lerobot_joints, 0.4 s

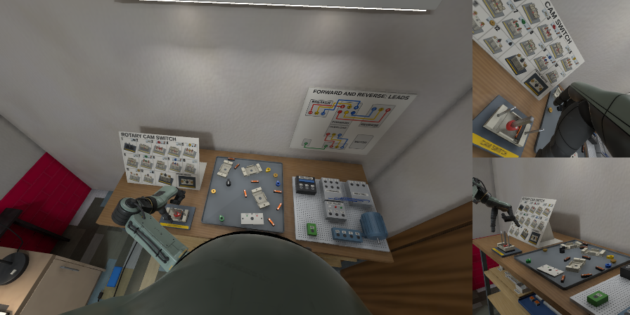R joints -65 11 94 -44 -100 52, 401 350 135, 3 -32 -95, 100 -5 5, 82, tips 20 -13 147, 20 124 149, 8 53 90, -14 48 80. Torso joints 844. Base. Camera 103 16 953, 60 13 -79, 21 -98 0
{"j1.pos": -65.3, "j2.pos": 10.6, "j3.pos": 94.2, "j4.pos": -44.4, "j5.pos": -100.4, "j6.pos": 51.9, "grip.pos": 71, "thumb_x.pos": 19.9, "thumb_y.pos": -13.1, "thumb_z.pos": 147.1, "index_x.pos": 19.7, "index_y.pos": 124.1, "index_z.pos": 148.7, "middle_x.pos": 7.6, "middle_y.pos": 52.5, "middle_z.pos": 89.9, "ring_x.pos": -13.5, "ring_y.pos": 48.2, "ring_z.pos": 80.1, "t1.pos": 843.8, "forward.pos": 0.0, "left.pos": 0.0, "turn_left.pos": 0.0}

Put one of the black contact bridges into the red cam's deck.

{"j1.pos": -64.2, "j2.pos": 8.4, "j3.pos": 98.1, "j4.pos": -41.6, "j5.pos": -97.8, "j6.pos": 52.8, "grip.pos": 67, "thumb_x.pos": 19.8, "thumb_y.pos": -9.2, "thumb_z.pos": 148.9, "index_x.pos": 19.7, "index_y.pos": 121.3, "index_z.pos": 150.0, "middle_x.pos": 7.7, "middle_y.pos": 52.5, "middle_z.pos": 90.3, "ring_x.pos": -13.6, "ring_y.pos": 48.2, "ring_z.pos": 80.3, "t1.pos": 843.8, "forward.pos": 0.0, "left.pos": 0.0, "turn_left.pos": 0.0}
